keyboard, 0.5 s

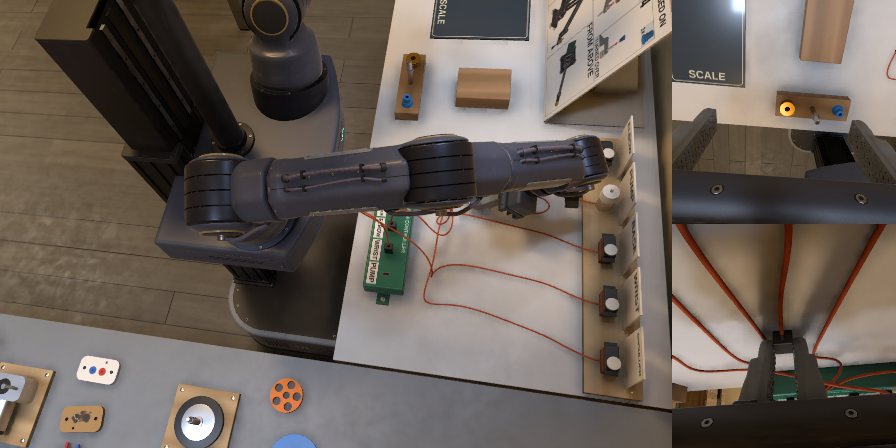R 128 989 507, -65 74 13, -20 0 -98, 15. L 108 727 854, 0 100 0, -17 0 -98, 110. Base. Camera 1009, -14 89 43, 99 15 0

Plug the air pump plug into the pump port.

R> d29 r76 s5 i8 q10 l11 x15
